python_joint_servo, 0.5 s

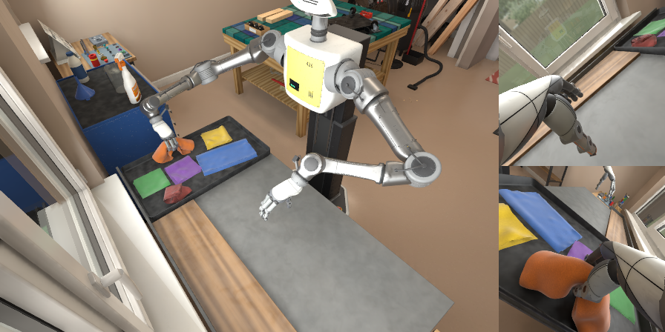R joints 46 51 -38 64 101 -83 -82, 663 -385 72, 0 0 -100, -4 100 0, 16, tips 16 33 135, 25 64 135, 6 65 136, -11 59 132. L joints 15 71 -42 134 17 -57 65, 538 306 152, 17 -3 -98, -97 16 -17, 98, tips 9 6 134, 25 -109 135, 7 -108 135, -11 -109 131. Torso joints 763. Base. Camera 952 810 1061, -37 -59 -72, -80 59 -7
right.servo_j([0.809, 0.884, -0.655, 1.112, 1.771, -1.456, -1.437])
right.gripper.move(0.016)
right.move_thumb(0.016, 0.033, 0.135)
right.move_index(0.025, 0.064, 0.135)
right.move_middle(0.006, 0.065, 0.136)
right.move_ring(-0.011, 0.059, 0.132)
left.servo_j([0.265, 1.246, -0.738, 2.340, 0.293, -1.000, 1.132])
left.gripper.move(0.098)
left.move_thumb(0.009, 0.006, 0.134)
left.move_index(0.025, -0.109, 0.135)
left.move_middle(0.007, -0.108, 0.135)
left.move_ring(-0.011, -0.109, 0.131)
torso.move(0.763)
base.move(0.000, 0.000, 0.000)

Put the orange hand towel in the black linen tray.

right.servo_j([0.798, 0.882, -0.681, 1.099, 1.781, -1.423, -1.467])
right.gripper.move(0.001)
right.move_thumb(0.016, 0.036, 0.134)
right.move_index(0.025, 0.063, 0.135)
right.move_middle(0.006, 0.063, 0.136)
right.move_ring(-0.011, 0.058, 0.131)
left.servo_j([0.264, 1.244, -0.739, 2.338, 0.291, -0.999, 1.132])
left.gripper.move(0.099)
left.move_thumb(0.010, 0.006, 0.134)
left.move_index(0.025, -0.109, 0.136)
left.move_ring(-0.011, -0.110, 0.131)
torso.move(0.764)
